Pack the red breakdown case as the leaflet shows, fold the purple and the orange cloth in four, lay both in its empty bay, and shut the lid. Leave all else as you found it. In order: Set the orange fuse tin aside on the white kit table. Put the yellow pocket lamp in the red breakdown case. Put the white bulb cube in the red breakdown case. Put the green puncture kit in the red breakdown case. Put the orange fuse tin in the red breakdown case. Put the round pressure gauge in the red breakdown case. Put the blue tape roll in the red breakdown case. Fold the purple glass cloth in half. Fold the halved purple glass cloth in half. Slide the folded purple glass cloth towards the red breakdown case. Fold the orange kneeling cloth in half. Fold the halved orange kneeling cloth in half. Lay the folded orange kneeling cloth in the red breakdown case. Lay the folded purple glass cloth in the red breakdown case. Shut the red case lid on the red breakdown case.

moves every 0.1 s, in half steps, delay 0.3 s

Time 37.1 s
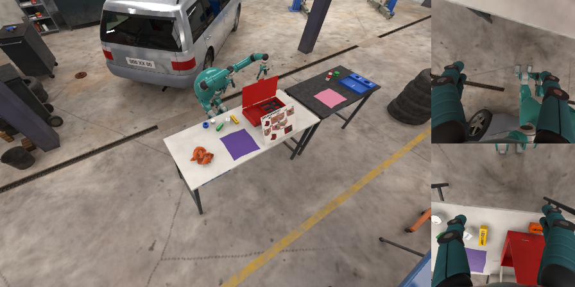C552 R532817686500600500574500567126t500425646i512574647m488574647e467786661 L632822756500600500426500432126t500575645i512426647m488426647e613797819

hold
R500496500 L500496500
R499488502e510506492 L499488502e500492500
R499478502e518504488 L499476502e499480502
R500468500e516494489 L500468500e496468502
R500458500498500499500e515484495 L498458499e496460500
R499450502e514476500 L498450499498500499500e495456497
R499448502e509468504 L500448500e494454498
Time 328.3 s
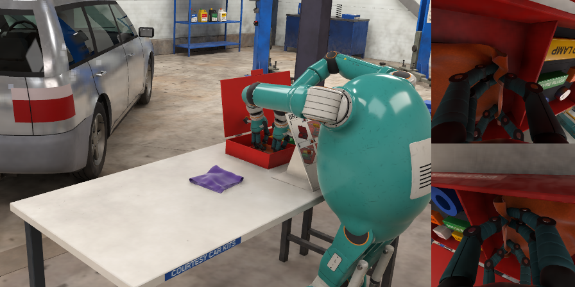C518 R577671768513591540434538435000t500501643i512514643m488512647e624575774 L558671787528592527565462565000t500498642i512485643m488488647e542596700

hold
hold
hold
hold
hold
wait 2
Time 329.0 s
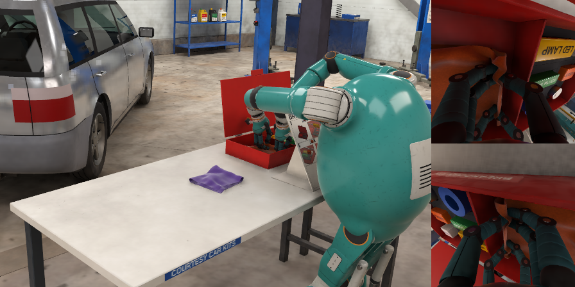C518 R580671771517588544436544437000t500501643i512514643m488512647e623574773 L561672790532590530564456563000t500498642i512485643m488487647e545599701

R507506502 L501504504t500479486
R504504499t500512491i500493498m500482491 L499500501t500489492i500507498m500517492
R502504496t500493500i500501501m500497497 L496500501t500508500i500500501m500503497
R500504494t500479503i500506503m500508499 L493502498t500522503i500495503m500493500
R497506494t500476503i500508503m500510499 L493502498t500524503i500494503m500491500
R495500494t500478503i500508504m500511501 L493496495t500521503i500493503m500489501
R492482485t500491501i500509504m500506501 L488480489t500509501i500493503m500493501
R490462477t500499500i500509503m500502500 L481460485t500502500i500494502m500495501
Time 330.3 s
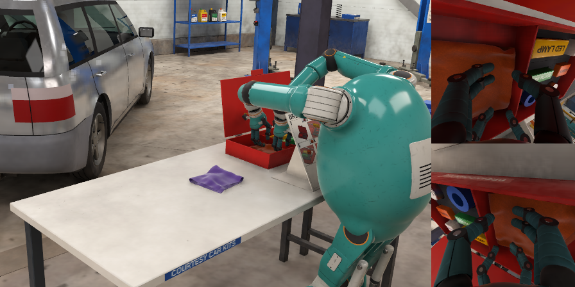C518 R578664765518588544437545437029t500477646i512524648m488521646e621571771 L557664787532589532564455563029t500523645i512477647m488478647e536593696

R456450454482500513500e499474490 L456450454482502510500
R446454449477502516500e498480491 L450454448477502516500
R439458447477502516500 L445460442475502517500
R436462447477502516500 L442462439475502517500
R435460446475502517500 L439462439475502517500
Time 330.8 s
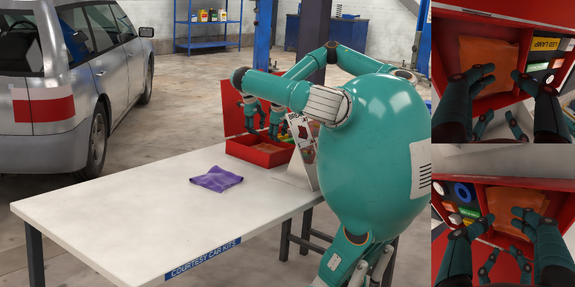C518 R570649755514591539435538434027t500477645i512522647m488521646e620563767 L548649777528592526565462565026t500522645i512478647m488479646e528579689

R435462446475502517500 L444462440475502517500
R439464447476500519500e488500487 L445464442475502517500
R449470455479500516500 L453470451478502514500
R461474468484500512500 L464476463484502512500
R478490482 L481490479
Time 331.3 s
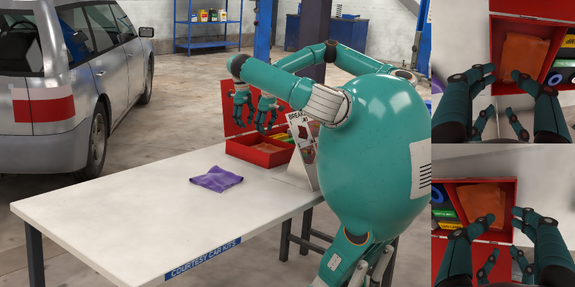C518 R553638739500599517430512430027t500477645i512521647m488521646e617562764 L533639760513599504570488570026t500522645i512478647m488479646e526568684

hold
hold
hold
B500502501
B501507503
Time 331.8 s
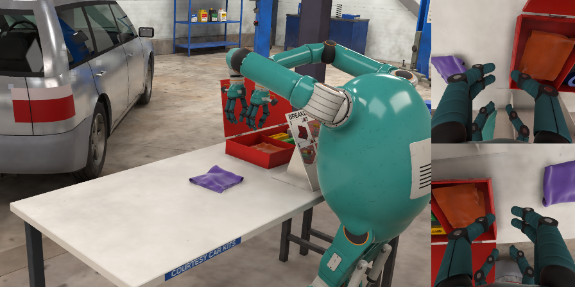C518 R544633731492600505429498429027t500477645i512521647m488521646e615563762 L525633751505600492571502570026t500522645i512478647m488479646e526564682

B501514506
B501521510
B502527513
B502531514
B502533515
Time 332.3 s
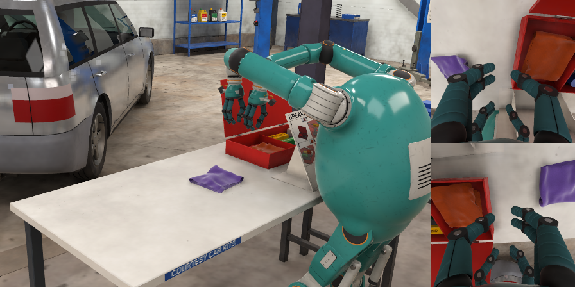C518 R541633728492600505430498429027t500477645i512521647m488521646e612562760 L521633748505600492570502571026t500522645i512478647m488479646e523564680

B502533515
B503530514
B502526512
B502521510
B501514507
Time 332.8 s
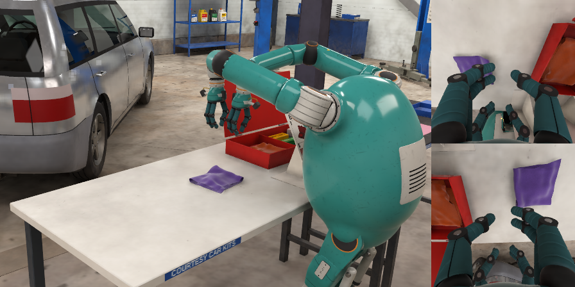C518 R524633712492600505434498425027t500477645i512521647m488521646e594563749 L503633730506600493566502575026t500522645i512478647m488479646e510564663

B500507503
hold
L504500502499500501500
hold
hold
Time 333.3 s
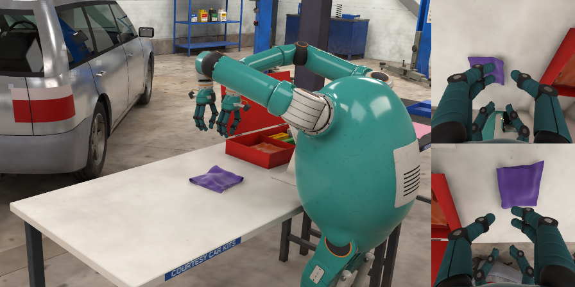C518 R516633703492600505436498423027t500477645i512521647m488521646e583562741 L494633721506600493564502577026t500522645i512478647m488479646e502564653

hold
hold
hold
R506522495500498500500t500498500i500502500m500502501 L507522493500498500500t500502500i500498500m500498500
R512546489500496500500t500493500i500507500m500507501 L514544482500496500500t500507500i500494500m500493500
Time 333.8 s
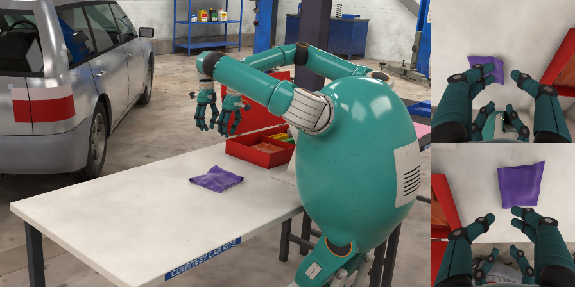C518 R516633704492600504436498423027t500477645i512521647m488521646e583563741 L495633722506600492564502576026t500522645i512478647m488479646e502564654

R516562485500496500500t500494500 L517560477500496500500
R518564484500496500500m500505500 L518562475500496500500i500495500
R519566483500494500500 L523568474500496500500
R519568483e494526500 L523566474500494500500
R518568481499496501500e493526498 L521566476500494500500
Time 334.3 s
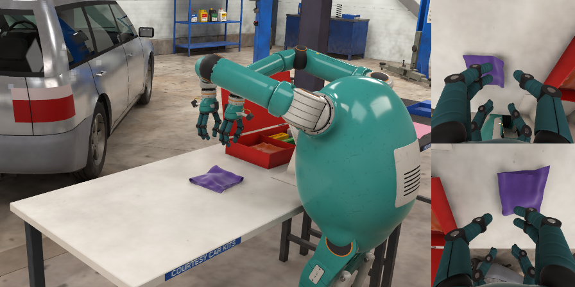C518 R519643702491600504438498422038t500472646i512527647m488527647e583566742 L498643718506600492563502578037t500528645i512474647m488473647e500566651

R519568483500494500500 L521566476500494500500
R518566484500494500500 L520566477499496499500
R515560487 L517560480500496500500
R509552492500498500500 L512552486
R504540496 L507542493
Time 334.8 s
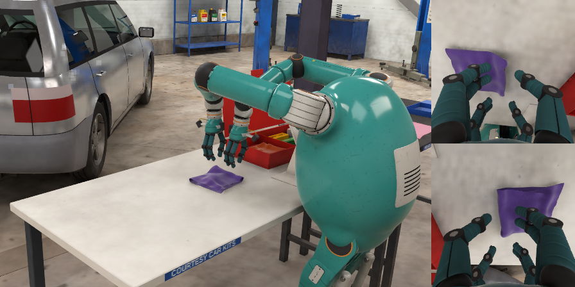C518 R524662697491600504442498419040t500471645i512528647m488528647e581575742 L504661711506600492559503581040t500529645i512472647m488472647e497572648

R501534499 L503538497
R500532500 L500534500e502516509
R500520500 L500520500e503508506
Le501502501
hold
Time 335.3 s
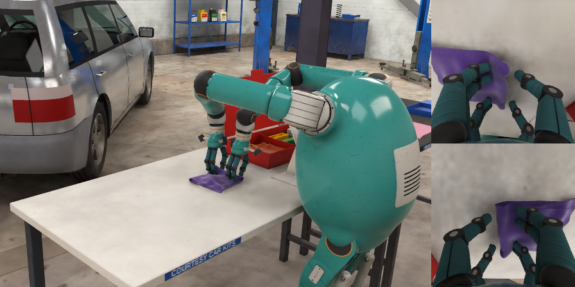C518 R526674695491600504443498418040t500471645i512528647m488528647e579583741 L506674709506600493558503582040t500529645i512472647m488472646e496578649

hold
Rt500501500i500501501m500499500
Rt500505500i500497501m500495500 Lt500495500i500504500m500504500
hold
Rt500505500i500497501m500495500
Rt500505500i500497501m500495500 L499506501t500496500i500504501m500503501
Rt500505500i500497501m500495500 Lt500496500i500504501m500503501
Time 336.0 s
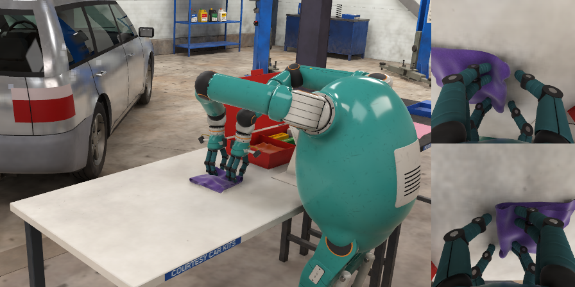C518 R525674695490599503443497418037t500472645i512527646m488527647e579584741 L506675709506600492558503582039t500528645i512472646m488472646e497579650

Rt500505500i500497501m500495500 Lt500496500m500503501
Rt500505500i500497501m500495500 Lt500496500i500505500m500504500
Rt500505500i500497501m500494500 Lt500496500i500505500m500504500
Rt500505500i500497501m500494500 Lt500496500i500505500m500504500
Rt500505500i500502501m500494500 Lt500496500i500505500m500504500
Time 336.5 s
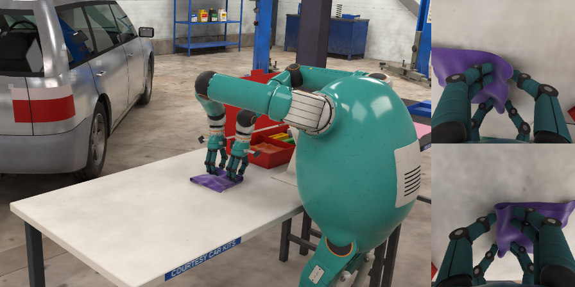C518 R525674695490599502443496418024t500480645i512524646m488520647e579584741 L506675709505600492558503582028t500521645i512477647m488476646e496579650

Rt500505500i500503501m500494500 Lt500496500
Rt500505500m500494499 Lt500496500i500504500m500504500
Rt500505500m500493499 Lt500496500i500504500
Rt500505500m500493499 Lt500495500m500498501
Rt500506499 L500508500500500497500t500495500i500504501
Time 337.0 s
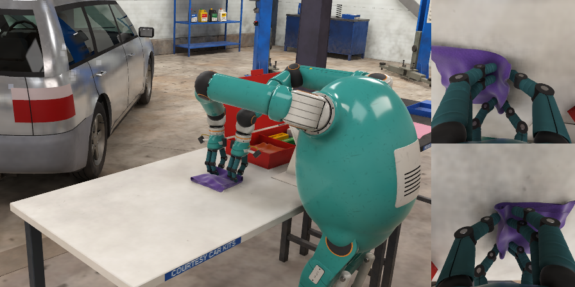C518 R525674695490600503443497418013t500487646i512522645m488514647e579584741 L506675709505600492558503582017t500516645i512482646m488480646e496579650

Rt500502499m500497499 Lt500495500
Rt500513494i500493499m500488495 Lt500494499i500504500
Rt500523487i500484496m500480491 Lt500494499i500499500
Rt500529482i500479493m500475487 Lt500493497i500505498m500504499
Lt500483491i500514495m500513496
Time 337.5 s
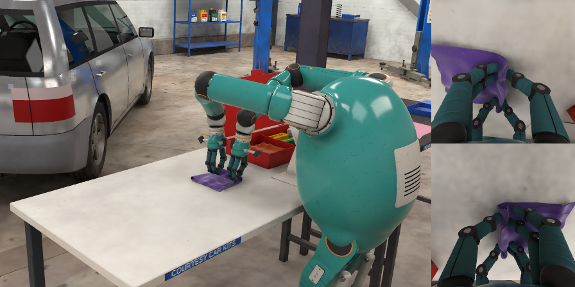C518 R526674695490599503443497418009t500491646i512523645m488511648e579584741 L506674709506600492558503582012t500512646i512484647m488480646e496579650

Lt500475484i500522491m500521492
Rm500476488 Lt500474483i500522490m500521491
Lt500476485i500521491m500518493
Lt500477486
hold
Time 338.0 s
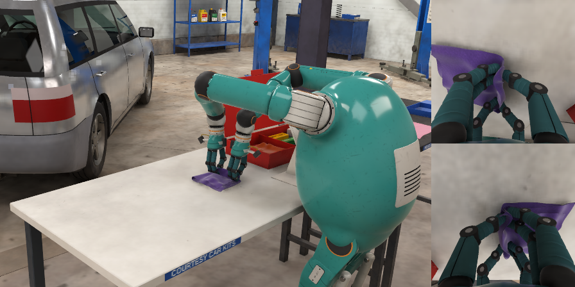C518 R525674695490599503443497418000t500496644i512515644m488509646e579584741 L506675709506600492558503582003t500505644i512487645m488484645e496579650

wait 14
R503506500 L500506497
R503502500 L500504497
L499502499
R503502500 L499500499
hold
R503502500 L500502500
hold
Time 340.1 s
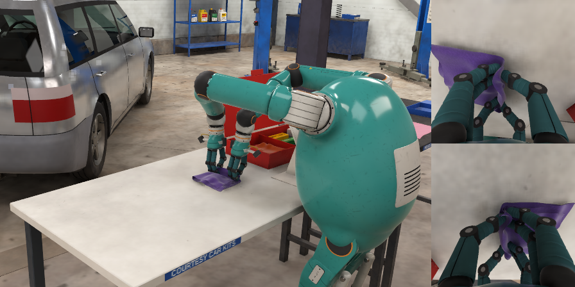C518 R525674695490599504443497418000t500496644i512514644m488509646e579584741 L506674709506600492558503582001t500504643i512488645m488485645e496579649

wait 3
R500476500500500500500 L499476501
R496446501e504460502 L496446504501500501500
R493420504501502501500 L493420507501502501500m500517492
R494412503 L491414505i500521490
R484410506500504500500 L484410509501504501500
R472412511501506501500 L476412519503506503500m500517493
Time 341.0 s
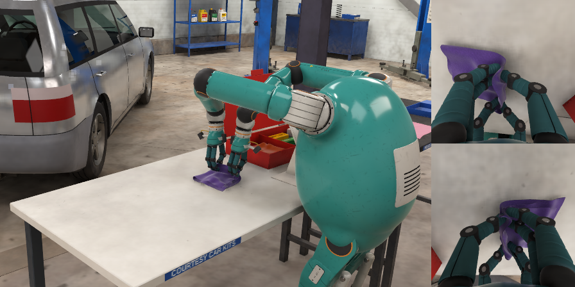C518 R525668696490599504443497418000t500497643i512513643m488509647e580580742 L506668709506600493558502582000t500503643i512488646m488486645e496575648

R459422521504508504500e501456486 L463422528504508504500e511464503
R450432526507512507500 L454432533505512506500
R451446523507512507500 L456446532507512507500
R459462518505510506500 L466462525505510506500
R480480510 L481482515
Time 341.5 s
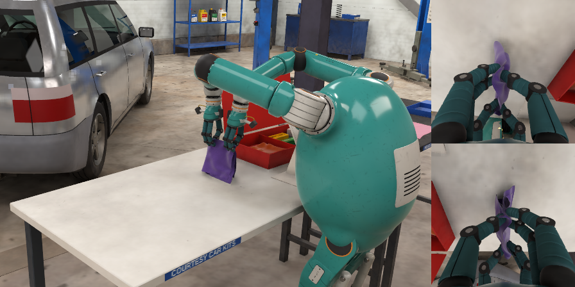C518 R519644699488599506439498420000t500497643i512513643m488509647e582566741 L500645713503600495561502579000t500503643i512487646m488486645e497564645

R494494503 L494494505
hold
R500502500
hold
hold
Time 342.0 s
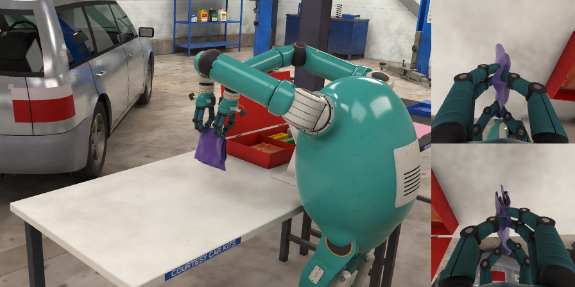C518 R510635703484598511434498425000t500497643i512513643m488509647e581563738 L492636718499600498566502575000t500503643i512488646m488486645e499561647

hold
hold
R500502500
hold
R500502500
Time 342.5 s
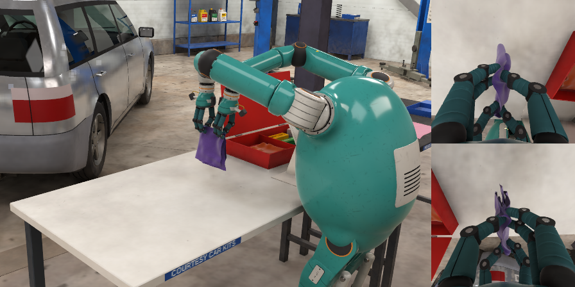C518 R510635703484598511434498425000t500497643i512513643m488509647e581563738 L492636718499600498566502575000t500503643i512488646m488486645e499561647

hold
hold
hold
hold
hold
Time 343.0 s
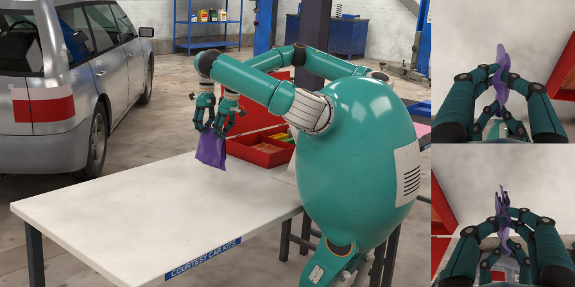C518 R510636703484598511434498425000t500497643i512513643m488509647e580563738 L492636718499600498566502575000t500503643i512488646m488486645e499561647

hold
hold
B500496498
B499489496
B499481493
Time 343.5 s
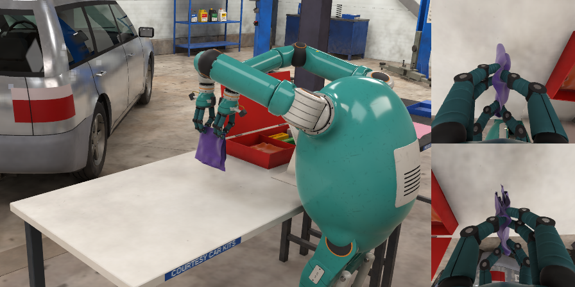C518 R510636703484598511434498425000t500497643i512513643m488509647e580563738 L492636718499600498566502575000t500503643i512488646m488486645e499561647

B499475490
B498470488
B498469487
B498470488
B498473489
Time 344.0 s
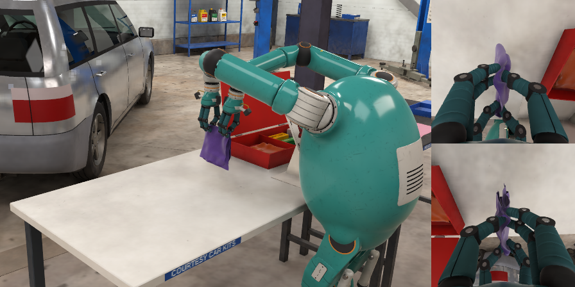C518 R517636709485598511433498426000t500497643i512513643m488509647e587563743 L499636726499600498568502573000t500503643i512488646m488486645e504561654

B498478491
B499485494
B500493498
hold
hold
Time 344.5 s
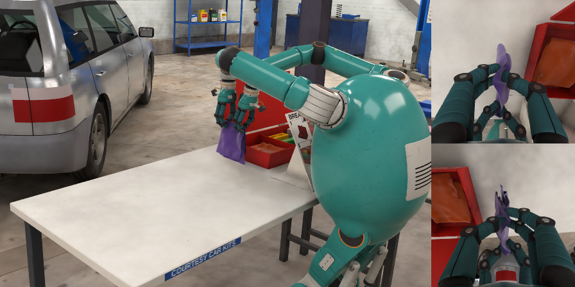C518 R531636724485598512430498429000t500497643i512513643m488509647e603563755 L514636741499600498571502570000t500503643i512488646m488486645e516561669

hold
hold
hold
hold
hold
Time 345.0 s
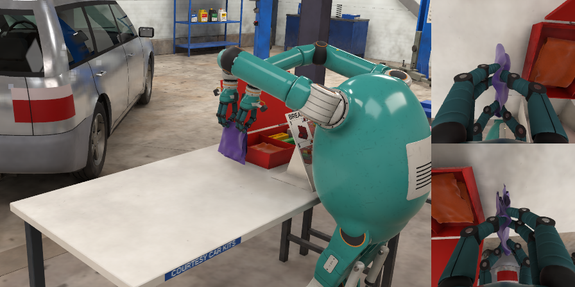C518 R532636725485598512429498429000t500497643i512513643m488509647e605563756 L515636742499600498571502570000t500503643i512488646m488486645e517561671

hold
hold
R515516514503500497500 L515514514503500497500
R531532529504500496500 L530530530504500496500
R540542539505500493500 L539542537505500493500
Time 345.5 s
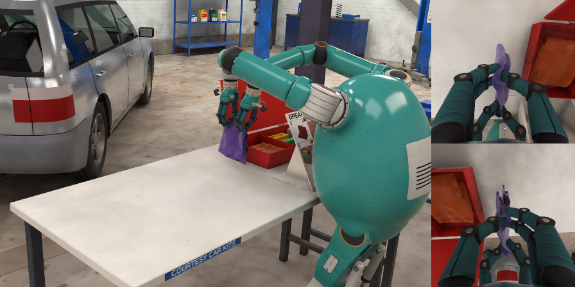C518 R532636726485598512429498429000t500497643i512513643m488509647e605563756 L515636743499600498571502570000t500503643i512488646m488486645e517561671

R542540540506500492500 L542542540507500493500
R543542542507500493500 L543542542507500493500
R546540542507502493500e521504524 L544542543507500493500
R549536545506502495500 L549536545506500495500
R550530547504500496500 L550532547504500496500
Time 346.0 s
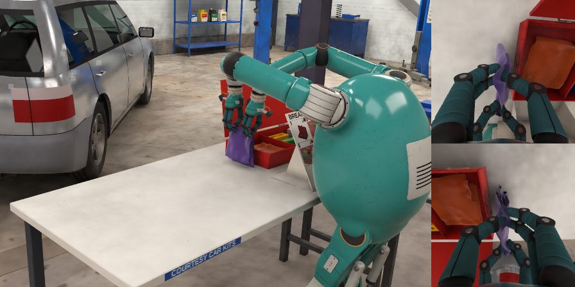C518 R540644733489598516429504429000t500497643i512513643m488509647e608566761 L523644750503600502571496570000t500503643i512488646m488486645e519567677

R551526548502500496500 L551526548504500496500
R551526548503500494500 L551526548504500496500
R551526548506500495500 L551526548506500495500
R550526547509500492500e526500517 L550526547509500492500t500478486
R549528545511500488500e514500509 L547528546513498488500
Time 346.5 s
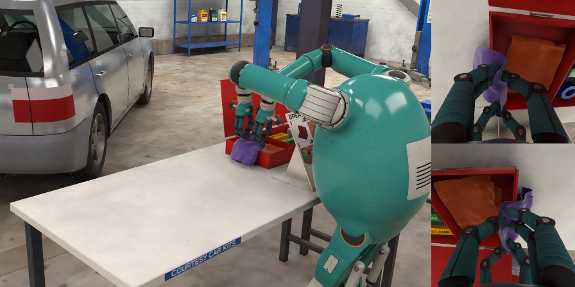C518 R553653746494598520429510430000t500497643i512513643m488509647e616567770 L536653763508599507571489570000t500503643i512488646m488486645e527576687

R546530545514500485500e504504504 L546530545516498485500
R543532539516500482500 L542532540515500484500
R538526536516500482500 L536524537516500482500
R532522530515500484500 L534522532515500484500
R530518527514500485500 L530520527515500487500
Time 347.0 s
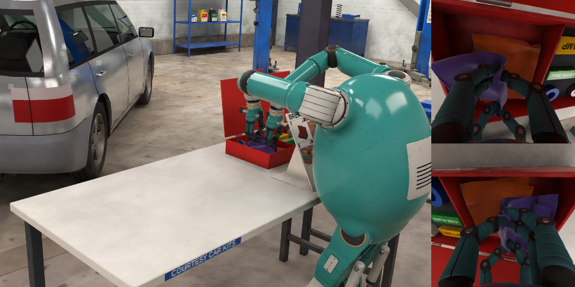C518 R566661759502596529431522431000t500497643i512513643m488509647e622568775 L550661776516597516569477569000t500503643i512488646m488486645e535585695

R527516527512500486500 L527516527513500488500
R523516522511500488500 L523516522511500488500
R515510514 L515510514
R504502504503500497500 L504502504503500497500
hold
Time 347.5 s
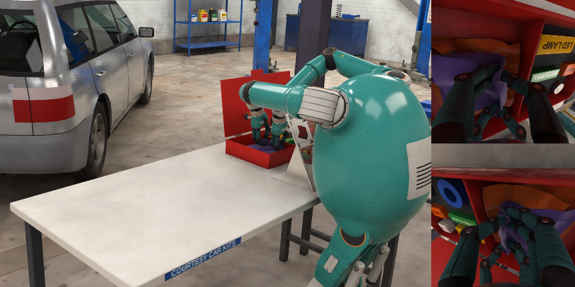C518 R575666768515590542436541435000t500497643i512513643m488509646e621571774 L558666785529591529565459564000t500503643i512488646m488487645e538594696

hold
hold
hold
hold
hold
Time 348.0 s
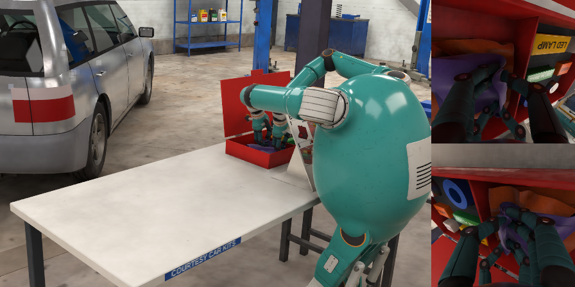C518 R577667770518588545437545437000t500497643i512513643m488509646e620572773 L560667787532589532564455562000t500503643i512488646m488487645e539597697

hold
Rt500519488i500491497m500480490 L497500500t500482488i500519491m500514494
R499500499t500497498i500505501m500500498 L496498498t500496496i500508496m500505498
R497500497t500473502i500521503m500522500 L494498497t500514502i500495500m500495501
R496498496t500466502i500527503m500529500 Lt500520503i500490501m500491502
R496498496t500466503i500524503m500529501 L497500497t500521503i500488502m500490502
R496496496i500513501 L499496496t500512501i500492501m500493501
R495480488t500491500i500506500 L491478490t500504500i500497500m500498500
R491460478i500503500 L484458485t500499500
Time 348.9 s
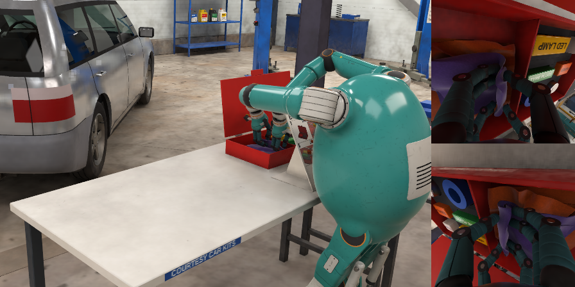C518 R577667769518588545437545437030t500478645i512527646m488523647e619572773 L559667787532589532564455563011t500513644i512485645m488484645e538596696

R487448474i500501500m500501500e495464486 L478444482t500499500
R489444475500502500500e498462486 L480444478t500496499i500503499m500503499
R491436487497508503500e510460493 L476442476t500499500i500500501m500500501
R497432503491514505500t500501500 L472448469499500501500
R503426530485528511500 L465452459493500504500t500501501i500499501m500499501e466450468
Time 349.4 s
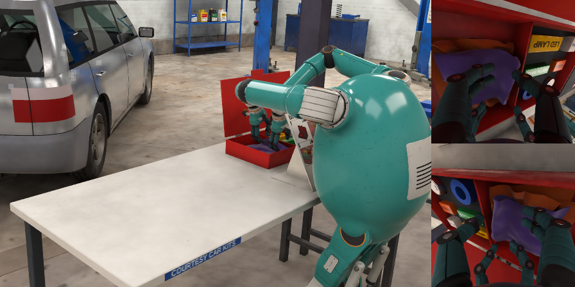C518 R575660765518588545437545437065t500458646i512541647m488540647e618567771 L557660784532589532564455562029t500524645i512478646m488478646e533591693

R508418554481542517500 L460454447488502508500
R513416569479550522500 L455462435485502511500
R516418574480550523500 L449468428484502512500
R517422576485550525500e580476520 L446474425481502512500
R519424577487550528500 L447474424481500512500
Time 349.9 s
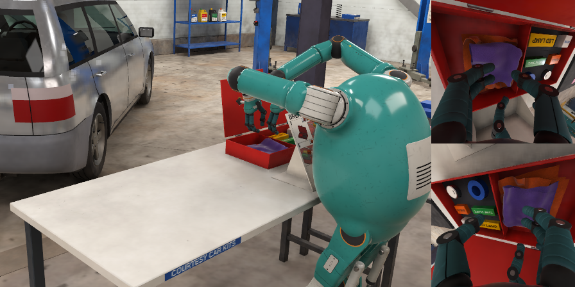C518 R574641769518593532422534447064t500459646i512541647m488540647e629558775 L548646773529591528565459564028t500523646i512478647m488478647e524578684

R521428580489550529500 L447472424481502512500
R524432583491550529500 L447472424482502513500
R527438586494550529500 L449472425482502513500
R528442588497548530500 L447472424481502512500
R529448589500548530500e558492499 L446474425481502512500e488468460
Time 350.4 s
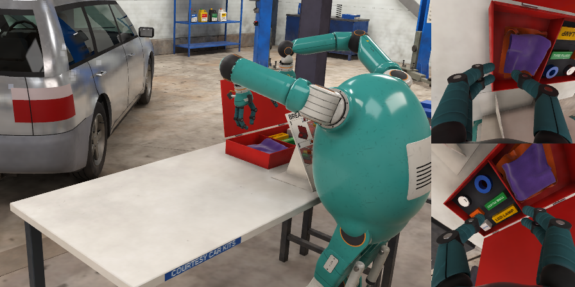C518 R578619789504599511401506487064t500459646i512541647m488540647e651553781 L534638752519597513569477569028t500523646i512478647m488478647e516567672

R529450589506550530500 L449474428484500512500e491468460
R529450589507548529500 L458478438487500509500e493476466
R529450589510548529500 L467482454488500508500
R523456592513550529500 L482492474
R515460591514548525500
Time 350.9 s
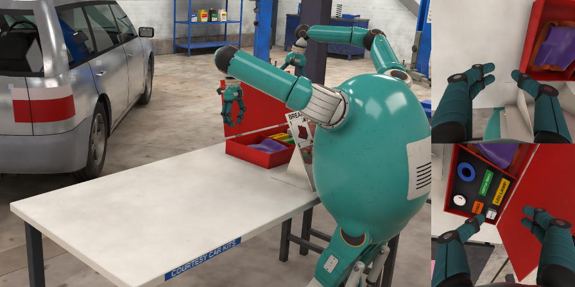C518 R585604814481597512408478532064t500459646i512541647m488540647e667551782 L520631731509600497571496570028t500523646i512478647m488478647e512559660

R501468588510532518500
R484480584505516509500
R470490581503506503500
R464496573
R464498562
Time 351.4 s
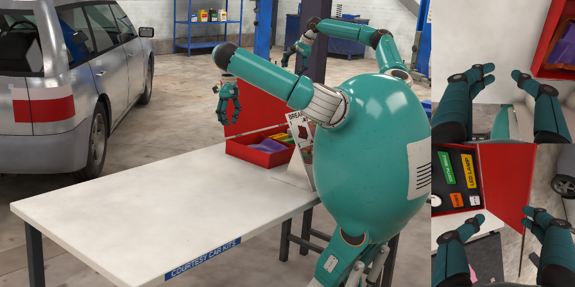C518 R589592839467589531436455562064t500459646i512541647m488540647e672551782 L516628725505600492571502570028t500523646i512478647m488478647e511557656

R470500551 L500500500
R483500529
R494502511
R500498503503500500500
R500500500
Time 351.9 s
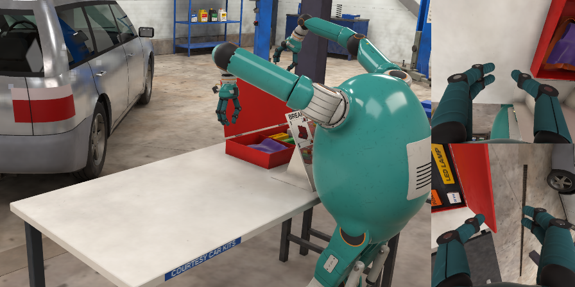C518 R581591857467589532438454563064t500459646i512541647m488540647e646557782 L516628725505600492571502570028t500523646i512478647m488478647e511557656

hold
R500502500
R504518496
R510536491500502500500
R516546488e559500514
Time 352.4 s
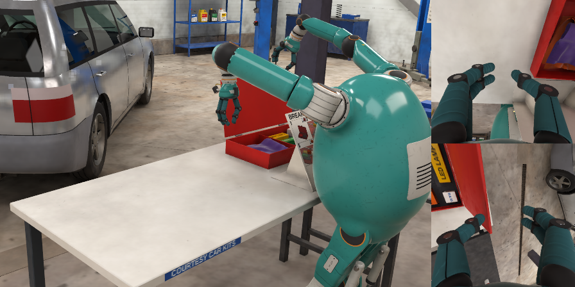C518 R580591858467588533438453563064t500459646i512541647m488540647e643558781 L516628725505600492571502570028t500523646i512478647m488478647e511557656

R515548487e552500510
R514548485
R511542488
R507528493
R503510497
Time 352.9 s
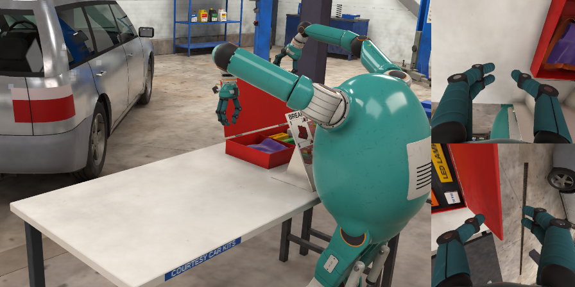C518 R583600856467588534438453563064t500459646i512541647m488540647e655559784 L516628725505600492571502570028t500523646i512478647m488478647e511557656

hold
hold
hold
hold
hold
